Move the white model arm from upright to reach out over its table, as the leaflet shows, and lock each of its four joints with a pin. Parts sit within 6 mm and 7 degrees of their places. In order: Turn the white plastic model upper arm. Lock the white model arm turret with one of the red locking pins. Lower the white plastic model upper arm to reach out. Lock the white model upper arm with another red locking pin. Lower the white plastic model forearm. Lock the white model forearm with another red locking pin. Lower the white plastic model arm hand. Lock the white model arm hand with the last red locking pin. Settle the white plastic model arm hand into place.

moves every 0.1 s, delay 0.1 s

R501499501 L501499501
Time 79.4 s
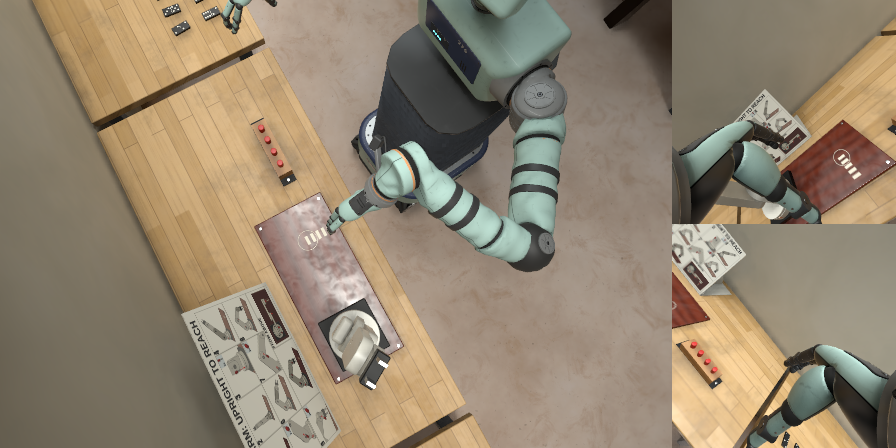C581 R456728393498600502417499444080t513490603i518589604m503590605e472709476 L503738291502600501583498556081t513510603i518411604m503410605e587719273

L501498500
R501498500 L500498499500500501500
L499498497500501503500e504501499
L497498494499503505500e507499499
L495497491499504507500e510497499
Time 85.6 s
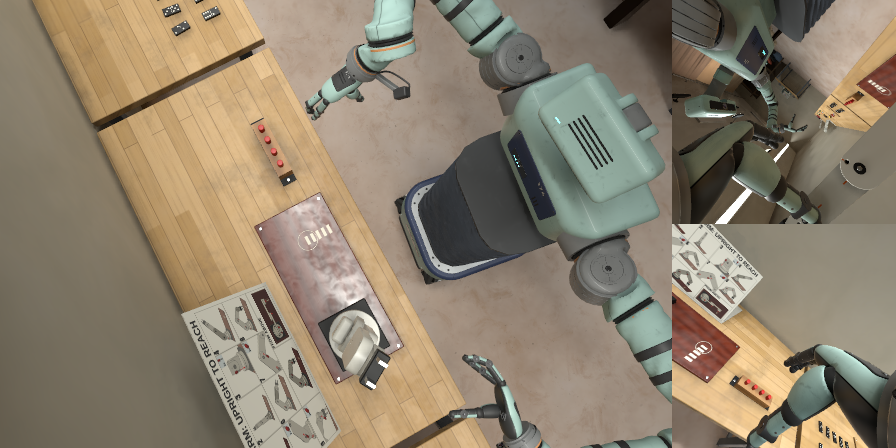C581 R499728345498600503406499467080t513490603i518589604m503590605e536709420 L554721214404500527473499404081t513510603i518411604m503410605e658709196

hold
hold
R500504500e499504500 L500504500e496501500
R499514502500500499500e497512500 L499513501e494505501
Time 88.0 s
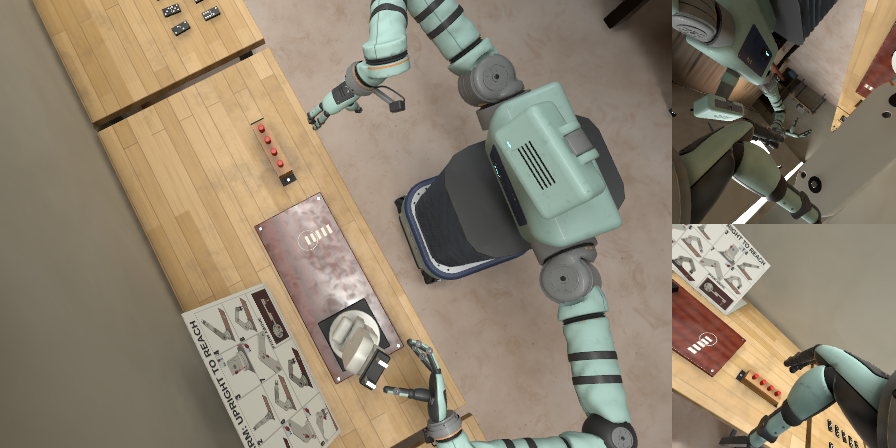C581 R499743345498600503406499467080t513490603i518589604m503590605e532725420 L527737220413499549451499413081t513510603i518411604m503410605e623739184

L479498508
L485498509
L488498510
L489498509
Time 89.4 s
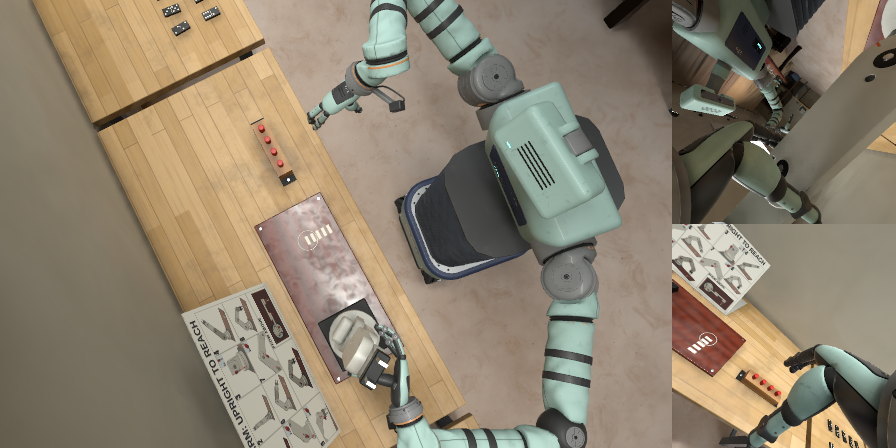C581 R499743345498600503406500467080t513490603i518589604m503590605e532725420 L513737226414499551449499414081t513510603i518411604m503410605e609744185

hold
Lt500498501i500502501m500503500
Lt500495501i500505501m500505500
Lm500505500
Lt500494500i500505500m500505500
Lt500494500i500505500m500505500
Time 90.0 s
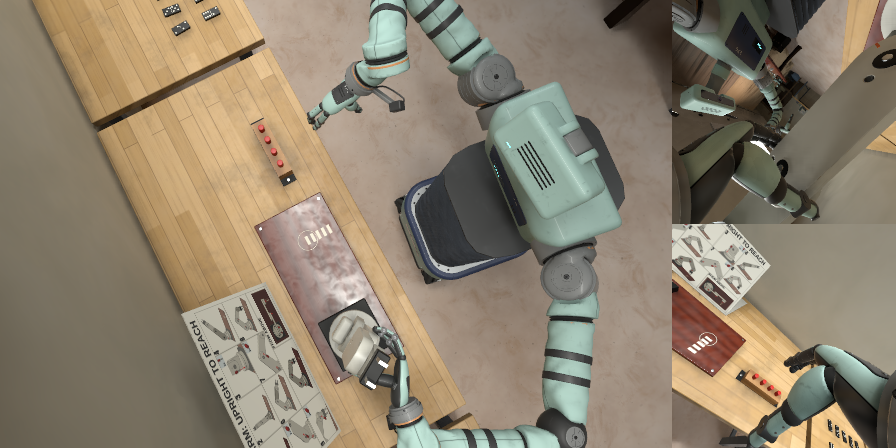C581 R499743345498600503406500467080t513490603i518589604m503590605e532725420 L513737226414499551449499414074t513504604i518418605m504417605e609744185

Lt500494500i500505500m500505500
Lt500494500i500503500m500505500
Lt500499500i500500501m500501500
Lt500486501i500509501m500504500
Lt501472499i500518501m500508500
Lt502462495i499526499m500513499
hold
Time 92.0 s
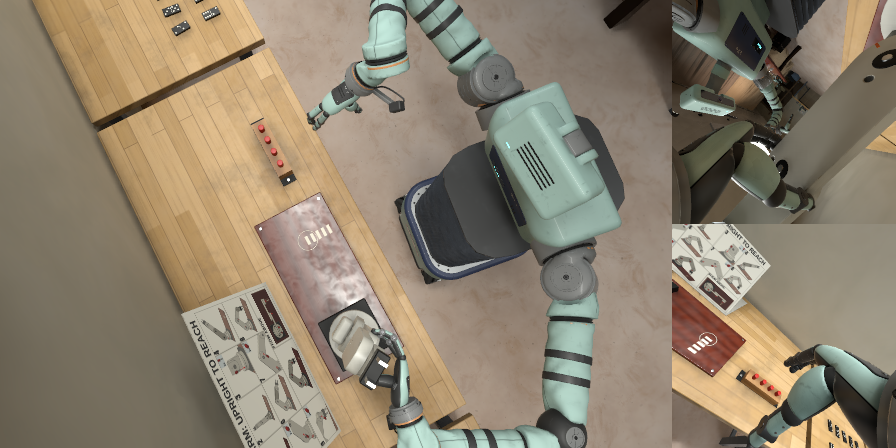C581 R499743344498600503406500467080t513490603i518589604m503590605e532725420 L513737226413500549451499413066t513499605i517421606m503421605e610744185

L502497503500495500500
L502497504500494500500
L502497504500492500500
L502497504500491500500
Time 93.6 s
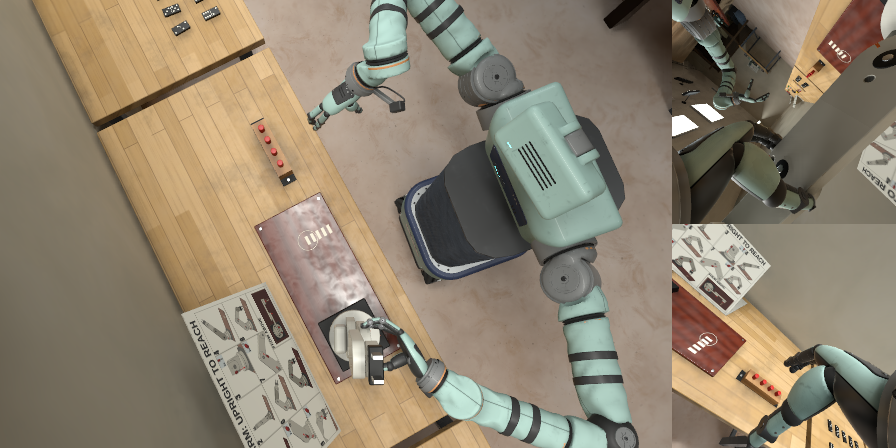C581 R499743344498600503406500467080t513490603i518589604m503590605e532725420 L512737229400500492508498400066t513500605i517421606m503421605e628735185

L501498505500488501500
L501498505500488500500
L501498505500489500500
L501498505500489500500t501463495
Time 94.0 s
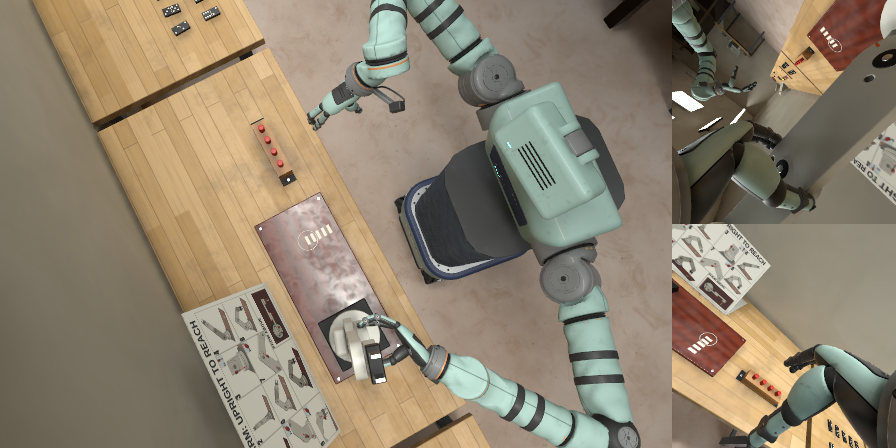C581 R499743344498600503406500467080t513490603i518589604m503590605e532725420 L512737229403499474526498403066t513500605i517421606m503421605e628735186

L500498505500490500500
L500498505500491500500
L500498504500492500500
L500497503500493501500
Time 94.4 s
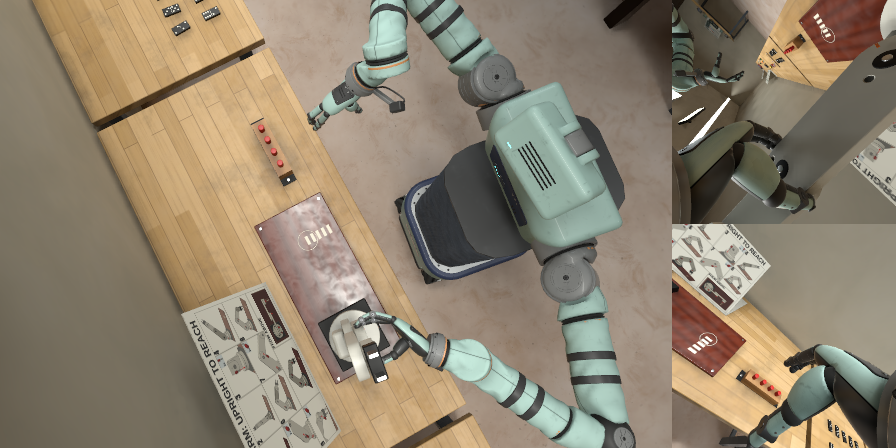C581 R499743344498600503406500467080t513490603i518589604m503590605e532725420 L511737230408500460540498408066t513500605i517421606m503421605e625735185

L501497503500494501500
L501497503500495500500
L501497503500496500500
L500498502500496500500
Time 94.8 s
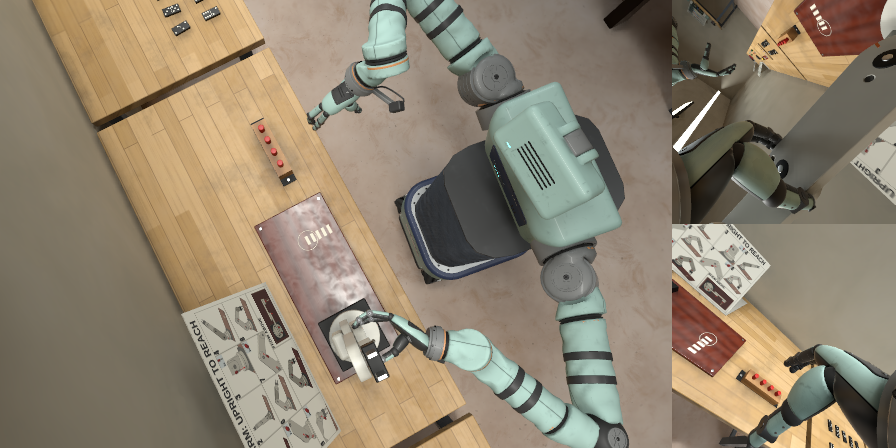C581 R499743344498600503406500467080t513490603i518589604m503590605e532725420 L511737230411500454546498411066t513500605i518421606m503421605e623735185

L500498502
L501497502500498501500
hold
hold
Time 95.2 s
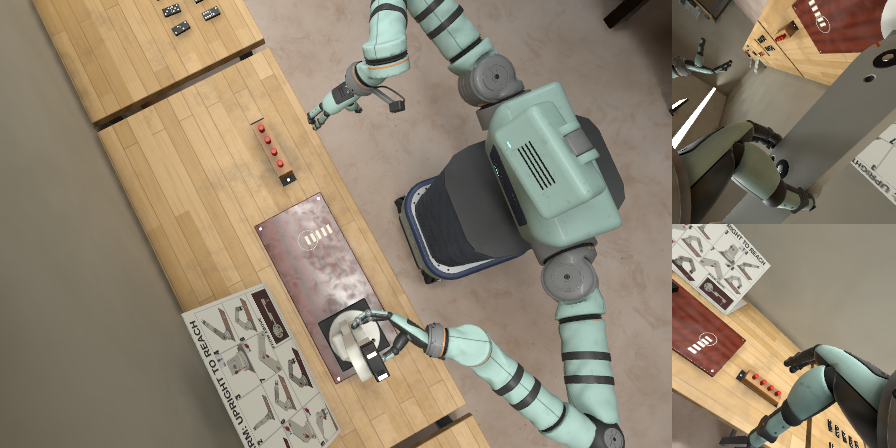C581 R499743344498600503406500467080t513490603i518589604m503590605e532725420 L511737230413499452548499413066t513500605i518421606m503421605e621736185

L501497502t500463495
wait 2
R502499500499500499500
R503501497497500498500
R505503493494499495500
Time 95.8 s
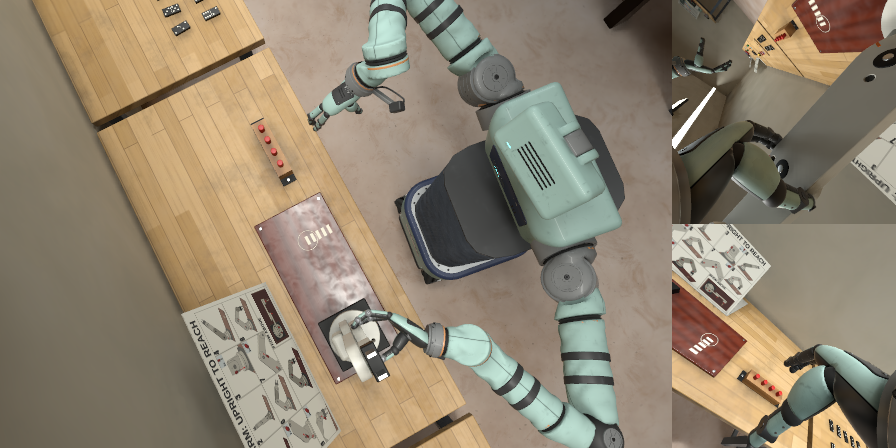C581 R499743343500600501406500467080t513490603i518589604m503590605e532725420 L511737230412499452548499413066t513500605i518421606m503421605e621736185

R509504489491499492500e499501499
R512504484488499489500e499501499
R515504479484500485500e497504499
R518503475481501480500e497505500
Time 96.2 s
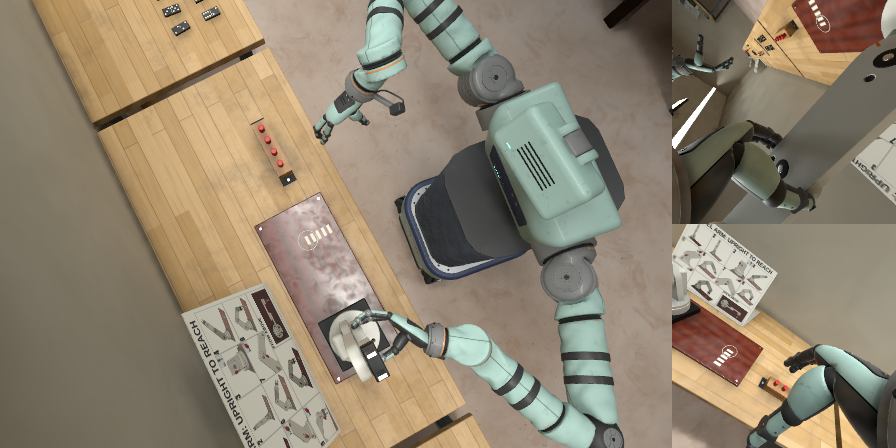C581 R505746335517597483407510465080t513490603i518589604m503590605e532726420 L511737230412499452548499412066t513500605i518421606m503421605e621736185

R521499472478503476500e497504499
R523494470475505471500e496506498
R523487469473508466500e496507499
R520478469471511460500e496508499
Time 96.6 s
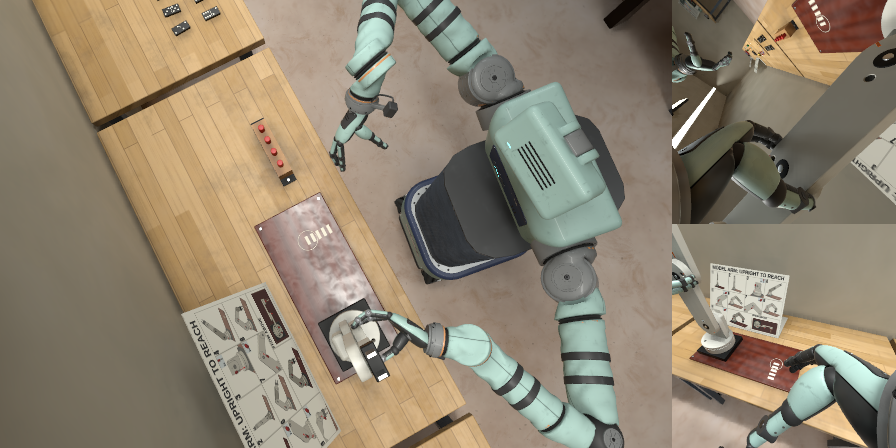C581 R516742319551570450414537464080t513490603i518589604m503590605e530728420 L511737230412499452548499413066t513500605i518421606m504421605e621736185

R514469470469514454500e497508500
R504462474470517448500e496508499
R490458481471519443500e497509501
R474458488471522439500e497509500
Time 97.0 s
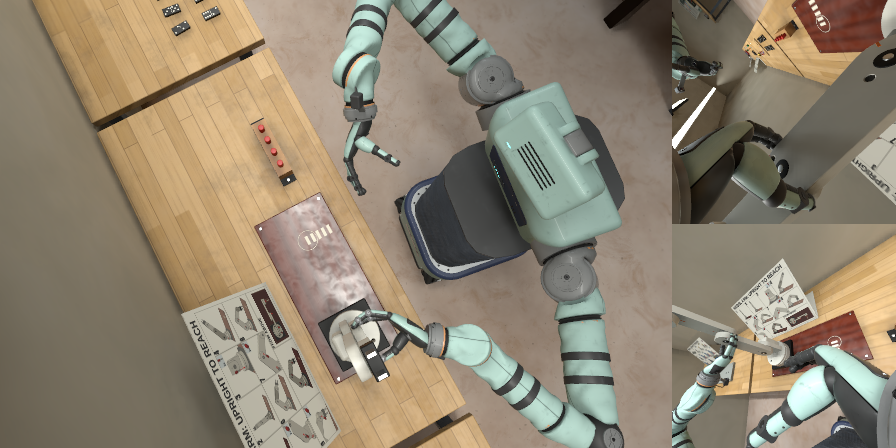C581 R518722305559493419449574456080t513490603i518589604m503590605e529731420 L511737230412499452548499412066t513500605i518421606m504421605e621736185

R457464496473524435500e497511501
R444474504474524431500e496511499
R434488511474525430500e495512498
R428504517475526431500
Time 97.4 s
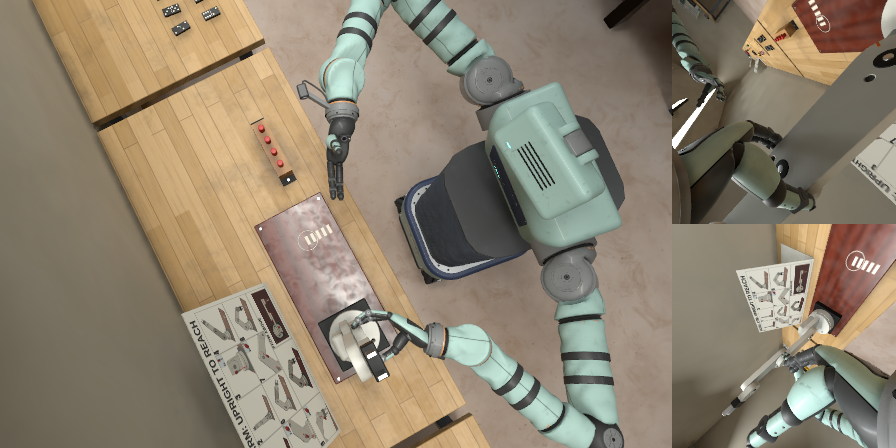C581 R485708307471433431516568428080t513490603i518589604m503590605e528735420 L511737230413499452548499413066t513500605i518421606m504421605e621736185

R430523523476526432500
R437539527478527433500
R448550527479527436500e493511495
R462557525481527440500e490515492
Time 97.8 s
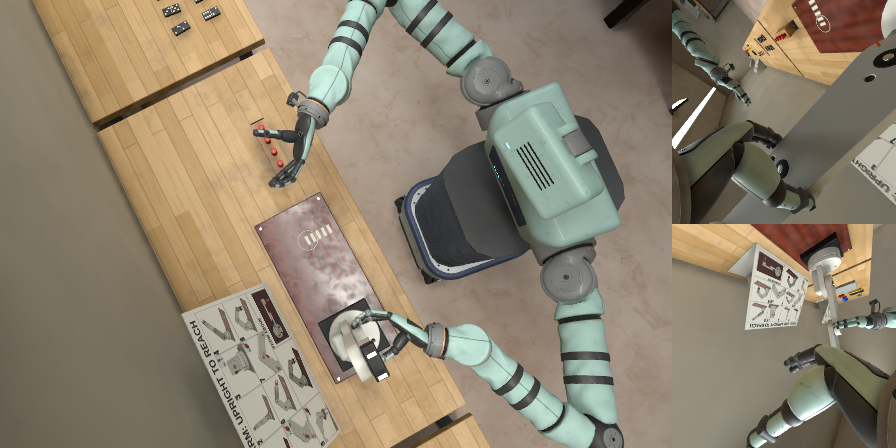C581 R457726319409474469527520406080t513490603i518589604m503590605e526739419 L511737230412499452548499413066t513500605i518421606m504421605e621736185

R476560524485526445500e491513492
R490560522488524450500e492511492
R501557519491522454500e492511492
R509550516494520460500e493511493
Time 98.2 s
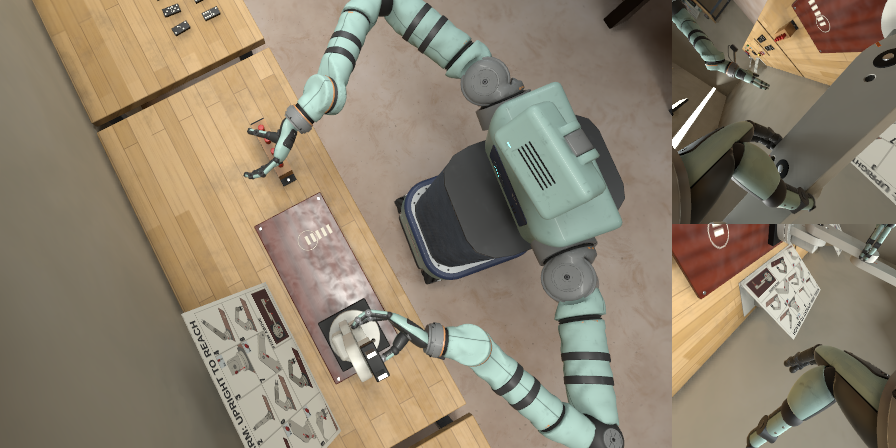C581 R451756330411546502493491401080t513490603i518589604m503590605e523744416 L511737230413499452548499413066t513500605i518421606m504421605e621736185

R513542513496517466500e494511494
R515533511498514472500e495508494
R515526509499511478500e496506495
R513518507500508484500e496505495
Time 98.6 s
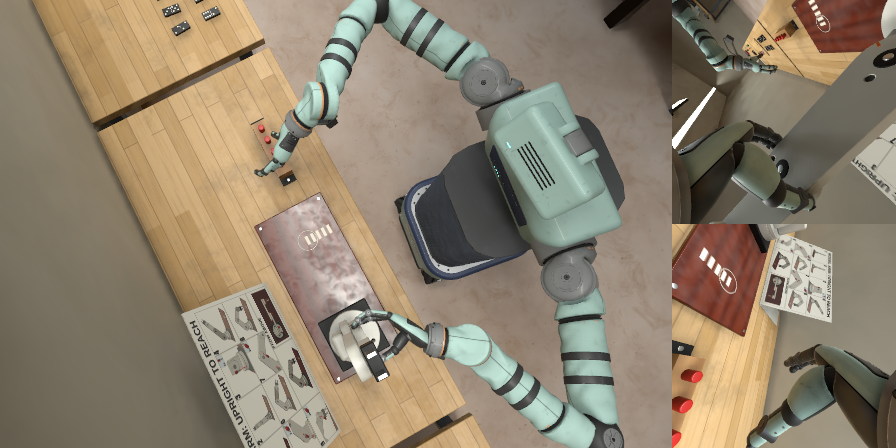C581 R458775335441579516468495405080t513490603i518589604m503590605e522747415 L511737230412499452548499413066t513500605i518421606m504421605e621736185

R509511505500505489500
R505504503500503494500
hold
hold
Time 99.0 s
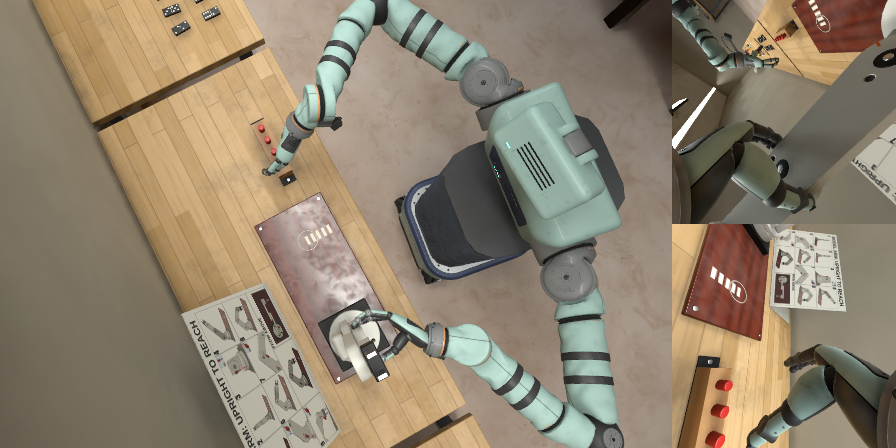C581 R461778336451585519462499407080t513490603i518589604m503590605e521748414 L511737230413499452548499413066t513500605i518421606m504421605e621736185

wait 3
R502497502
hold
Lt499463495i499523499m501512500
hold
hold
R501501501t500504501i500497501m500496500
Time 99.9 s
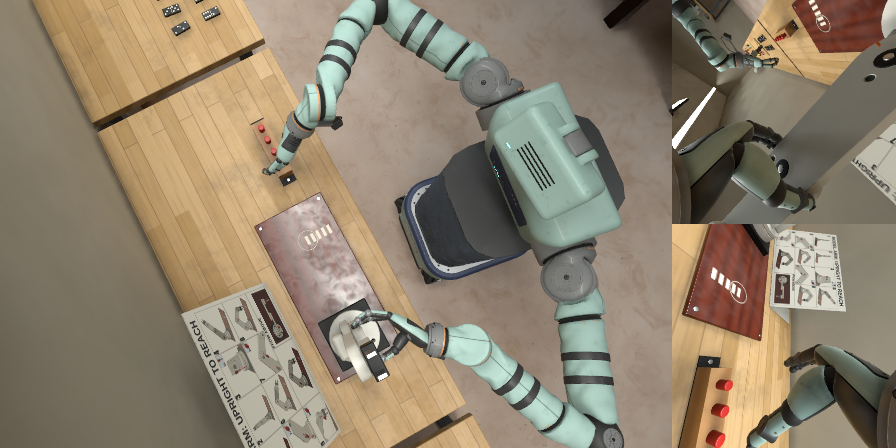C581 R461778336451585519463499407080t513490603i518589604m503590605e521748415 L511737230412499452548499412066t513500605i518421606m504421605e621736185

R501504501t500509501i500491501m500490500
R501507501t500511501i500489501m500488500
R501508501t500513500i500488500m500488500
R501509501t500511500i500489500m500488500
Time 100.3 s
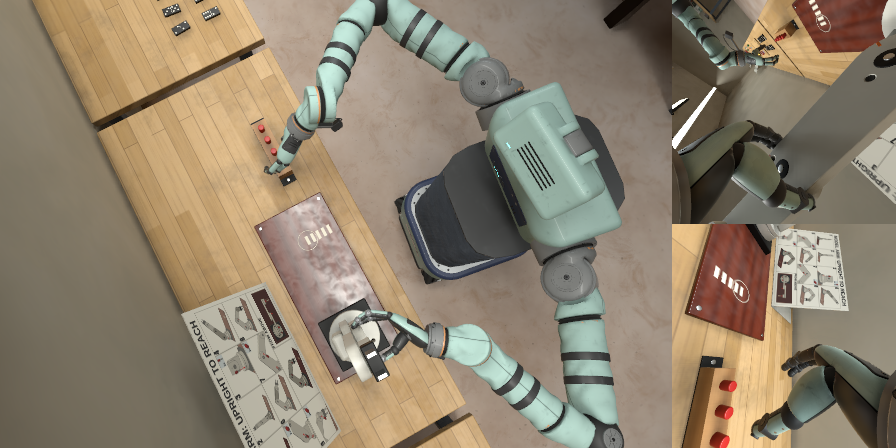C581 R461781336451585519462499407063t513501605i518577606m503577605e521749415 L511737230412499452548499412066t513500605i518421606m504421606e621736185

R501511501t500511500i500489500m500488500
R501512501t500502500i500497500m500495500
R500513502t500512499i500494500m500498500
R501514502t500501500i500498500m500498500
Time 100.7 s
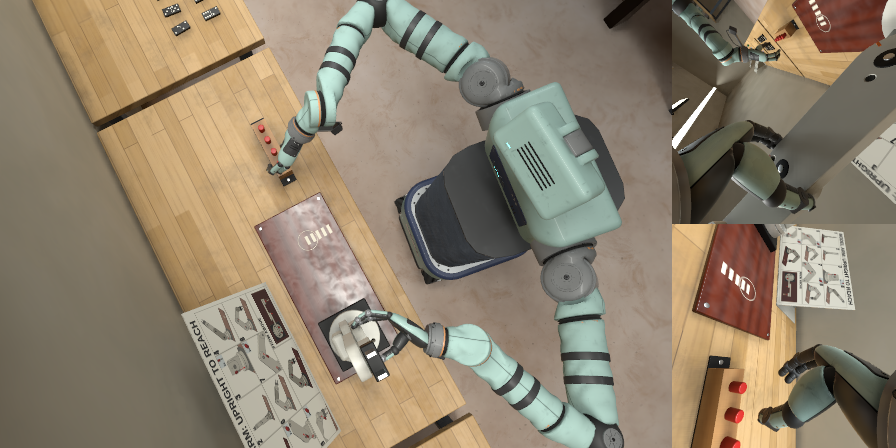C581 R461787336451585519463499407045t513511605i518568606m504568605e522752415 L511737230412499452548499412066t513500605i518421606m504421606e621736185

R501514502t500504500i500495500m500495500
R501514503t500509499i500493499m500495499
R501513503t502525494i500483496m500492498
R501512502t500501500i500498500m500499500
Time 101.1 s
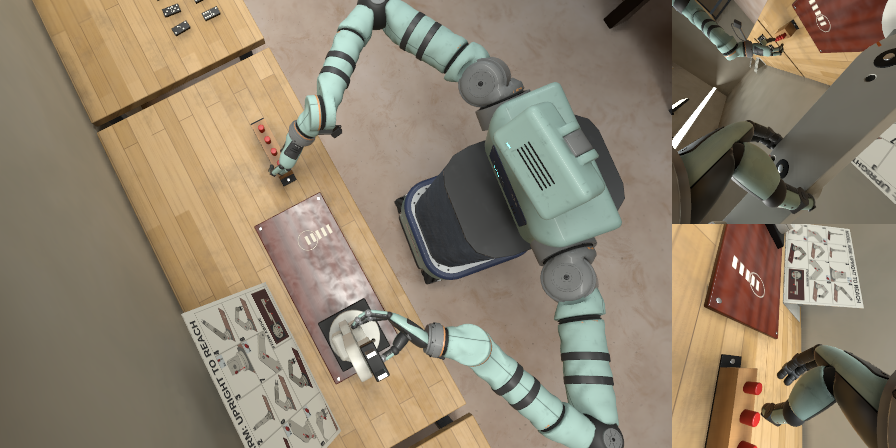C581 R461795337451585519463499407018t514528602i518555604m504561604e522755416 L511737230412499452548499412066t513500605i518421606m504421606e621736185

R500511501t499492501i500505501
R501511500
R502510500
R502507500t500498500
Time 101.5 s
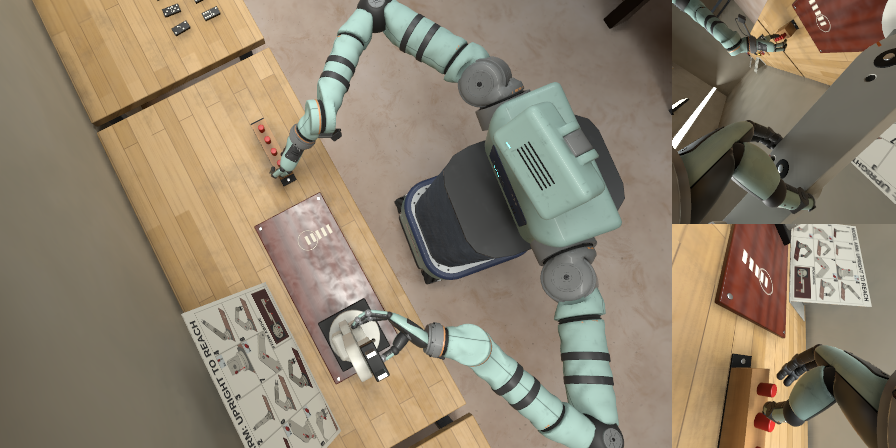C581 R461800336451585519463499407034t512516604i518563605m504563605e522758415 L511737230412499452548499412066t513500605i518421606m504421606e621736185

R501505500
R501502501
hold
hold
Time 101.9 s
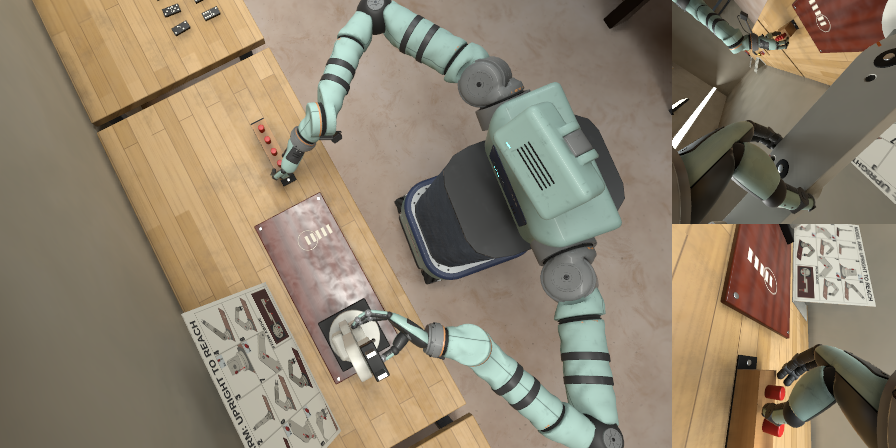C581 R461801336451585519462499407034t512516604i518563605m504563605e522759415 L511737230412499452548499412066t513500605i518421606m504421606e621736185

R500500501t500502500i500497500m500498500
Rt500505500i500495500m500495500
Ri500495500
Rt500504500i500495500m500495500
Rt500503500i500495500m500495500
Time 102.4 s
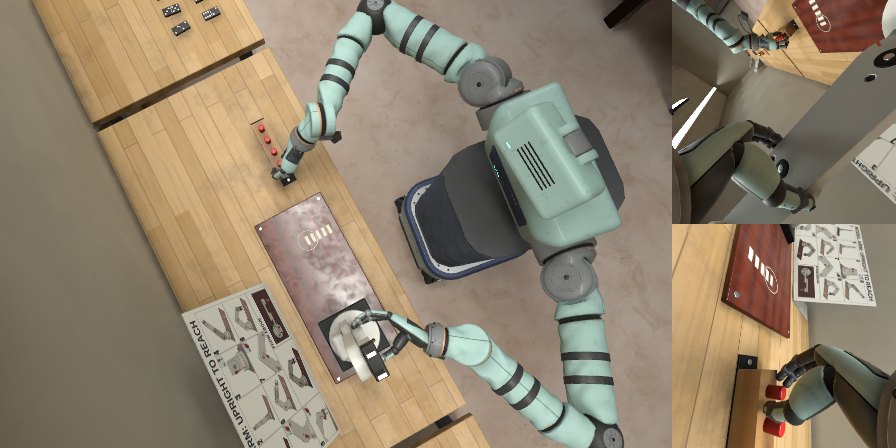C581 R461802336451585519463499407026t512520604i518558605m504558605e522759415 L511737230412499452548499412066t513500605i518421606m504421606e621736185

Rt500503500i500495500m500495500
Rt500503500i500495500m500495500
Rt500504500i500495500m500495500
Ri500494500m500495500
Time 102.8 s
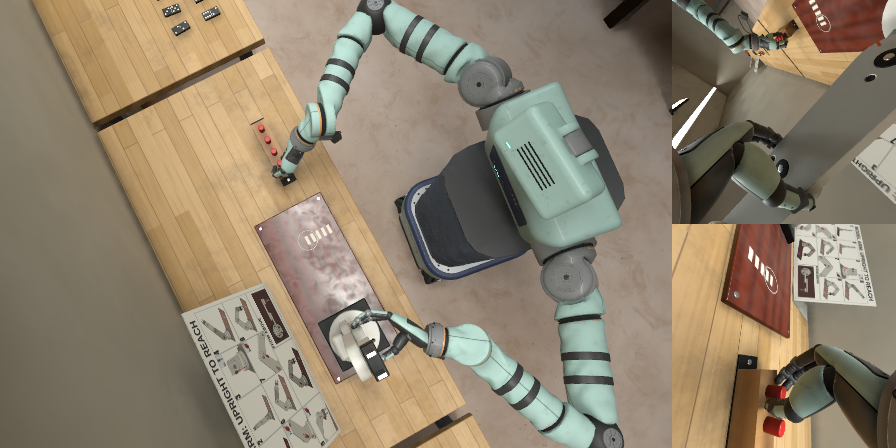C581 R461802336451585519463499407017t513523604i518552606m504552605e522759415 L511737230412499452548499412066t513500605i518421606m504421606e621736185

Rt500504500i500494500m500495500
Rt500499500i500499500m500495500
Rm500495500
R500499502t501510497i499491497m500498498
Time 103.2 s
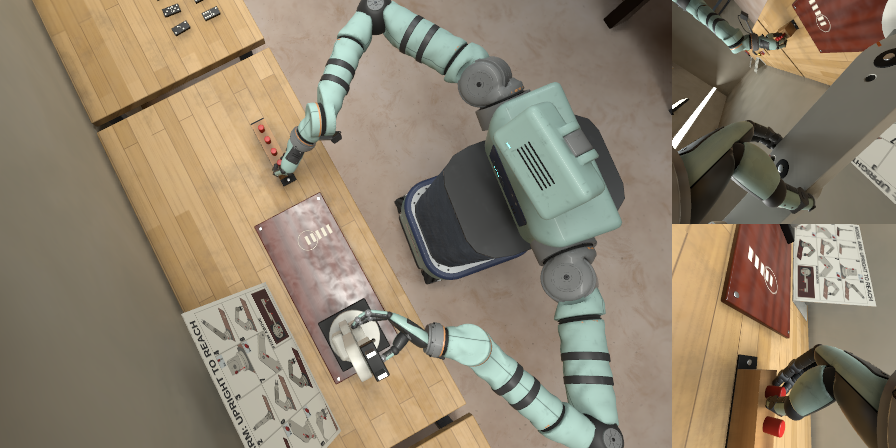C581 R461802336451585519463499407012t512524605i518549606m503548606e522759415 L511737230412499452548499412066t513500605i518421606m504421606e621736185

Rt502521493i499485494m500496497 Lt500463494m499512499
Rt502521493
Rm500495497
Ri499485494
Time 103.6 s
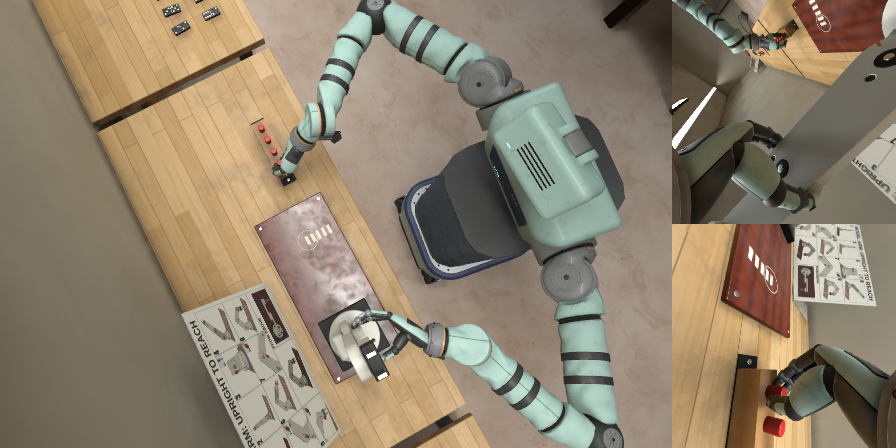C581 R461802336451585519463499407009t513526604i518548606m503547605e522759415 L511737230412499452548499412066t513500604i518421606m504421605e621736185

R501496501
R501494501t502519493
R501492502t502520492m501494497
R501491502i499485493
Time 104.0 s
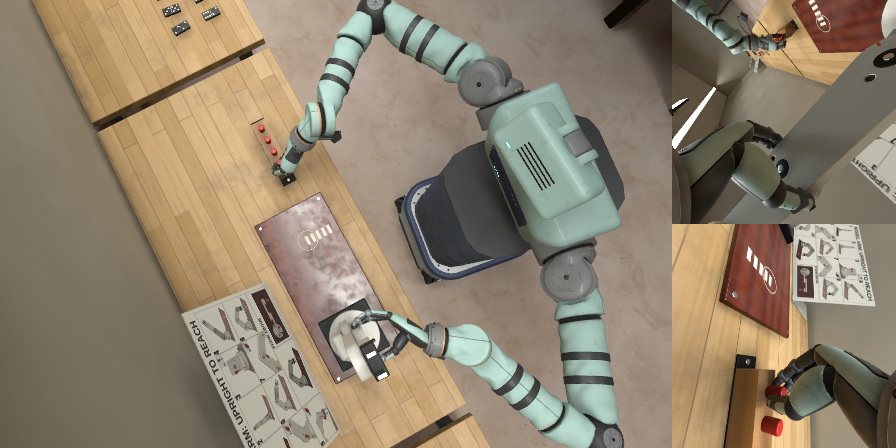C581 R461801336451585519463499407008t513527604i518547606m503547605e522758415 L511737230412499452548499412066t513500604i518421606m504421605e621736185

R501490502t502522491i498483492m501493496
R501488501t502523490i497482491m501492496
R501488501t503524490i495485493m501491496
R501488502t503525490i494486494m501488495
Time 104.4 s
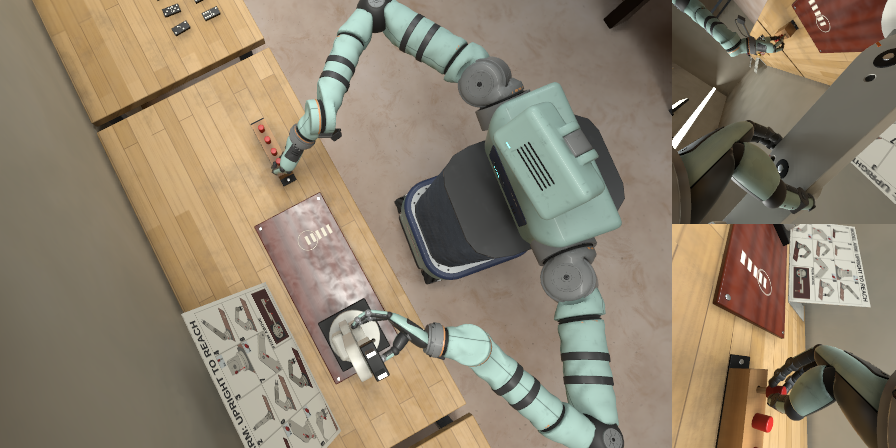C581 R461796336451585519463499407006t512528603i521544604m503549605e522756415 L511737230412499452548499412066t513500604i518421606m504421605e621736185

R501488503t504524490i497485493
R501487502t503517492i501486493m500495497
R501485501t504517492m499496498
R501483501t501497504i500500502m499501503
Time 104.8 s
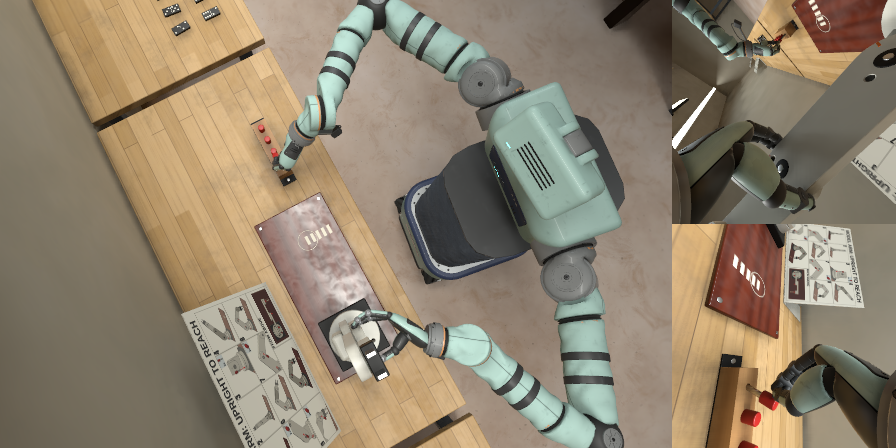C581 R461791336451585519463499407000t512537601i517541604m504541602e522753415 L511737230412499452548499412066t513500604i518421606m504421605e621736185

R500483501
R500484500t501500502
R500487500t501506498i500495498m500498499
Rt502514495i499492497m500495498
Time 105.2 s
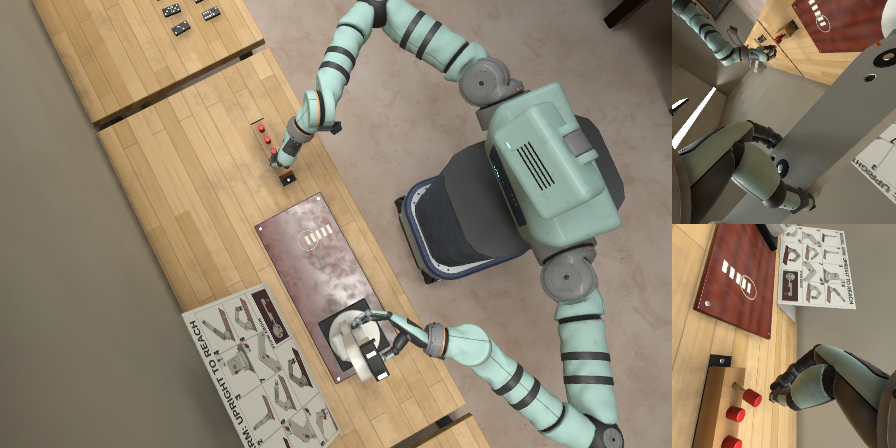C581 R461785336451585519463499407000t512533605i518541605m503542605e521751415 L511737230412499452548499412066t513500604i518421606m504421605e621736185

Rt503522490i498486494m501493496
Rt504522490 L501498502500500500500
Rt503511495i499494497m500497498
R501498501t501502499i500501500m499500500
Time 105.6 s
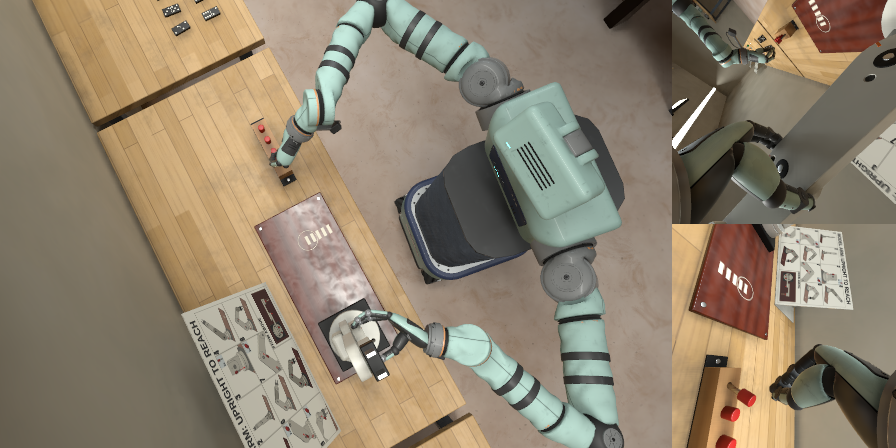C581 R461784336451585519463499407000t511537604i518539604m505541605e521751415 L511737230412499452548499412066t513500604i518421606m504421605e621736185

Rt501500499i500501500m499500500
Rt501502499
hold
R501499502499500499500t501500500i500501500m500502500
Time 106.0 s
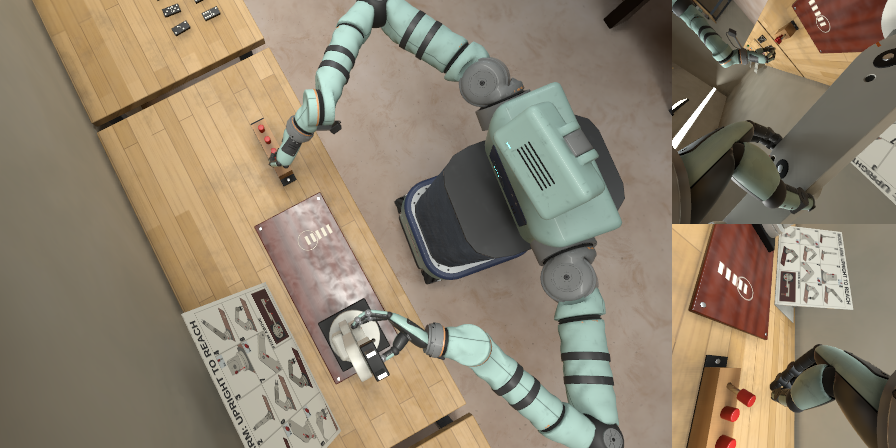C581 R461784336451585519463499407000t512536603i519542605m503542605e521751415 L511737230412499452548499412066t513500604i518421606m504421605e621736185

R500499503497500496500t500491501i500509502m500510501
R499500504495500494500t500482501i501517501m499515501
R498500505494499493500t500482500i500520500m500517500
R497500506493499491500i499513499m500513500
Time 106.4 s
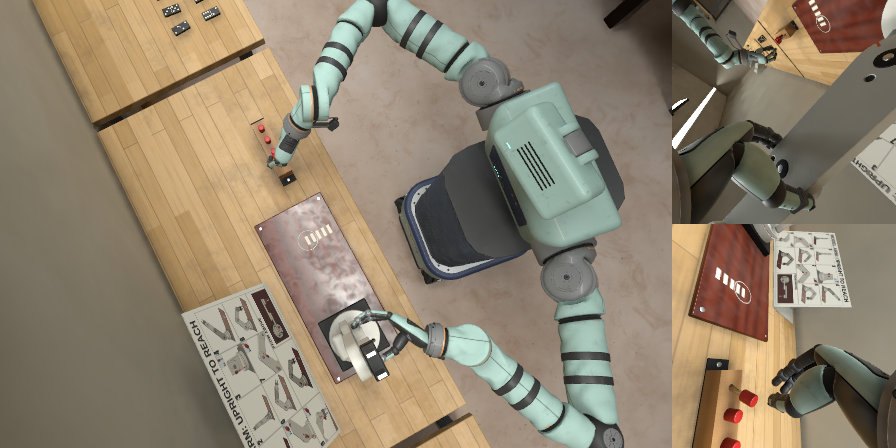C581 R460785337458590513463496407021t512522604i519557606m503555606e522751416 L511737230412499452548499412066t513500604i518421606m504421605e621736185

R497500507492500490500
R497501507491500489500
R496502507491499489500t501500501i499500500
R495501506491499489500t501500501
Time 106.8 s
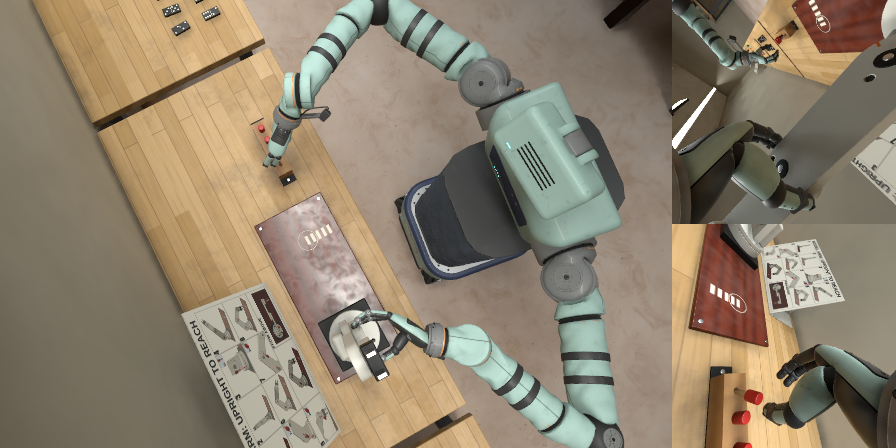C581 R459786339474596501463490408034t512516604i518563606m503563606e523752417 L511737230412499452548499412066t513500604i518421606m504421605e621736185

R496502506491500489500
R497503506492500490500m500499500
R497502506493500491500
R498502505494499492500
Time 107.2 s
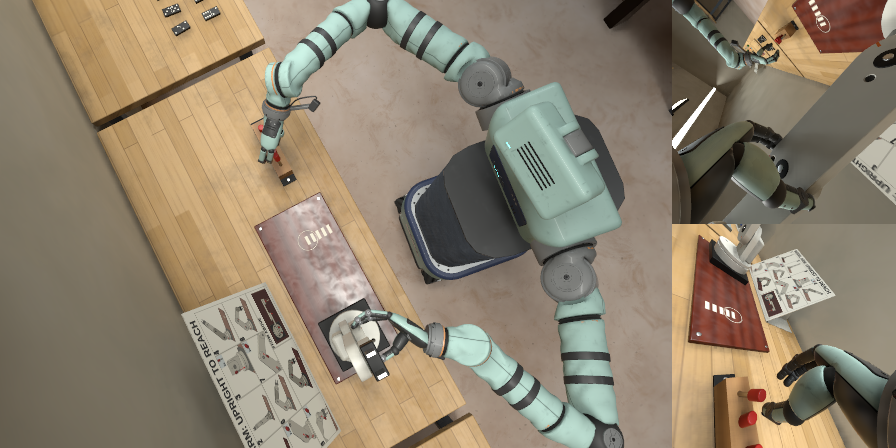C581 R458788340489599488461485409033t513516605i517563606m503562606e522755416 L511737230412499452548499412066t513500604i518421606m504421605e621736185

R499501503495499494500
R500501502497500497500
R502502500
R503504499
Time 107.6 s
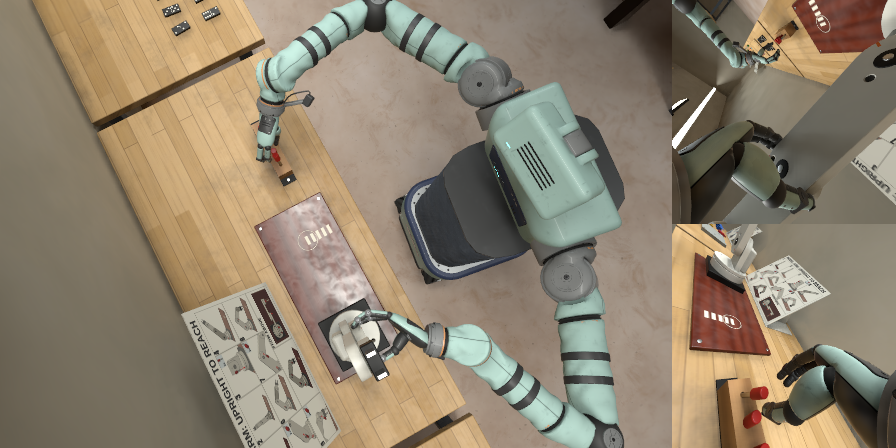C581 R458789340495599483461483410033t513516605i517563606m503562606e522757415 L511737230412499452548499412066t513500604i518421606m504421605e621736185

R503506500
R503507500
R503508499
R503508499
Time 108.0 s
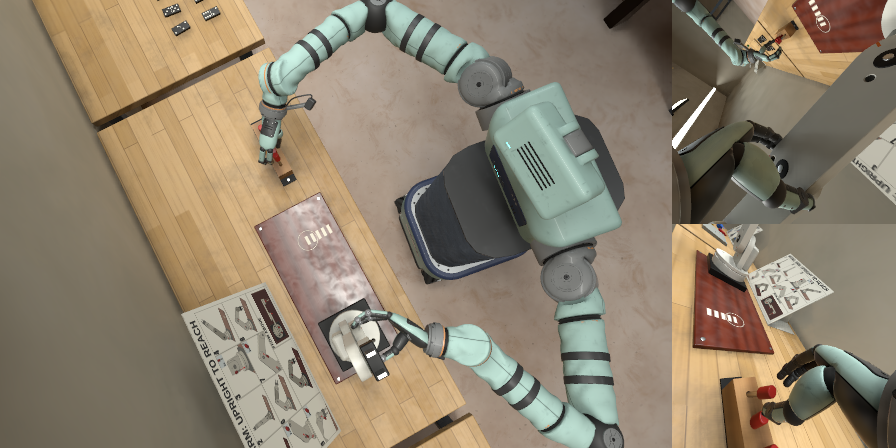C581 R459793340495599484461483410033t513516605i517563606m503562606e522758416 L511737230412499452548499412066t513500604i518421606m504421605e621736185

R503507499
R503506499499500499500
R502504500
R501502500500500500500
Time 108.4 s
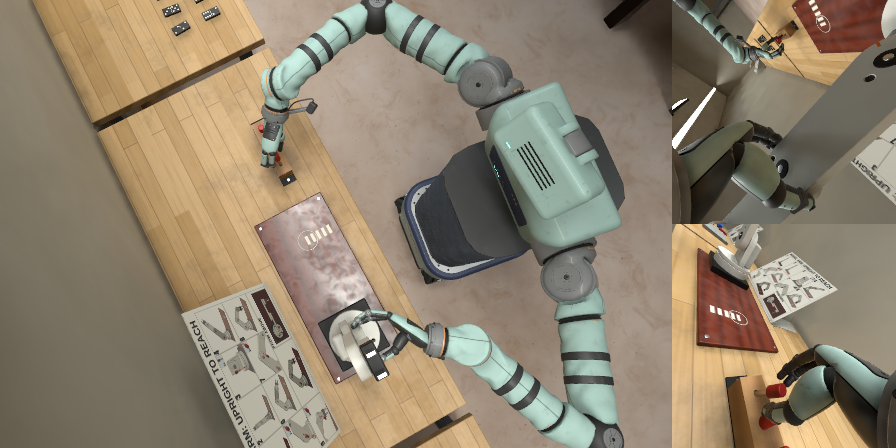C581 R460797339496598483460483410033t513516605i517563606m503562606e522760416 L511737230412499452548499412066t513500604i518421606m504421605e621736185

hold
hold
Rt500501500i500498500m500499500
R501498501t500506500i500492500m500493500
R501498500t500511500i500493500m500489500
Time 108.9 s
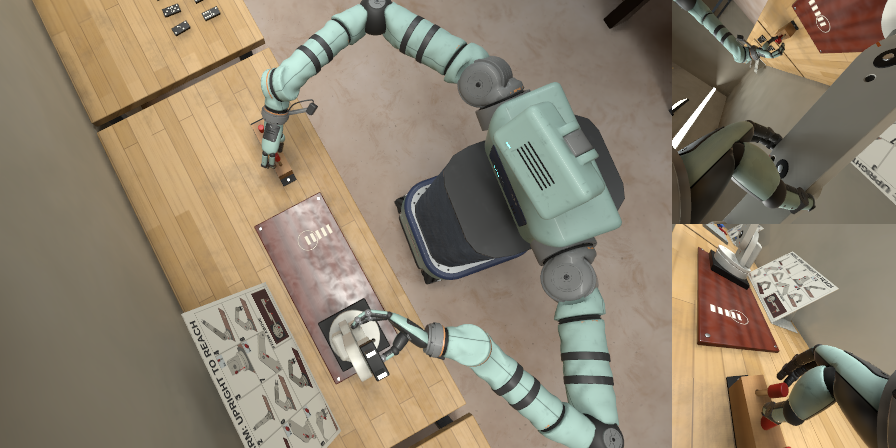C581 R459797339496599483460483410029t513518605i517560606m503560606e522760415 L511737230412499452548499412066t513500604i518421606m504421605e621736185

Rt500508500i500493500m500494500
R501498500i500494500m500495500
Ri500497499m500498499
Rt500505499i500495499m500496499
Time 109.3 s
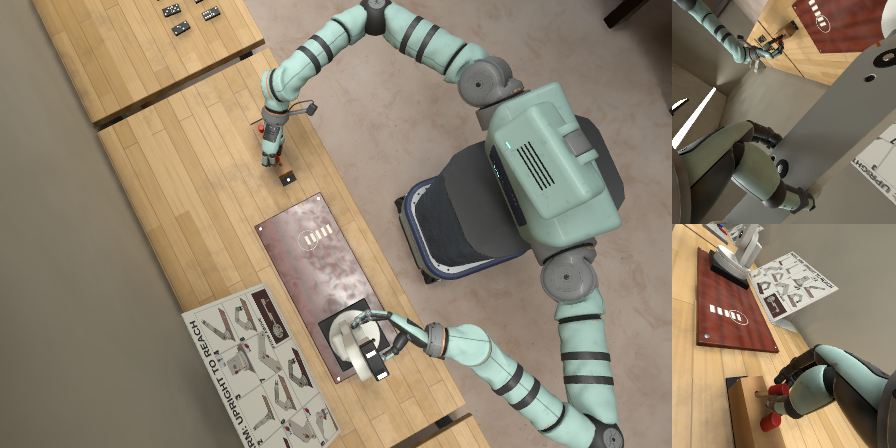C581 R459797338496599483460483410014t513525605i517552606m503552606e522760415 L511737230412499452548499412066t513500604i518421606m504421605e621736185

Rt500502500i500499500m500499500
Rt500503499i500497500m500499500
Rt500506498i500495498m501498499
hold
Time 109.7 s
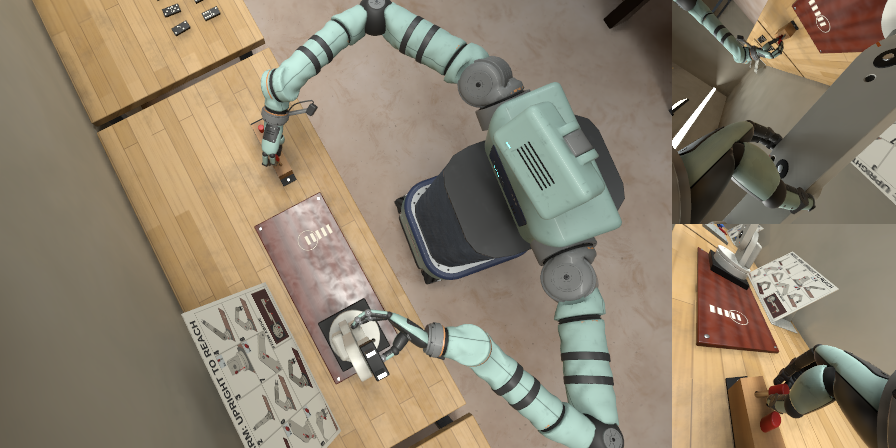C581 R459797338496599483460483410011t513527604i517551606m503550605e522760415 L511737230412499452548499412066t513500604i518421606m504421605e621736185

hold
Rt501507498i500495499m500498499
Rt501509497i500494498m500497499
Rt501510497i500493498
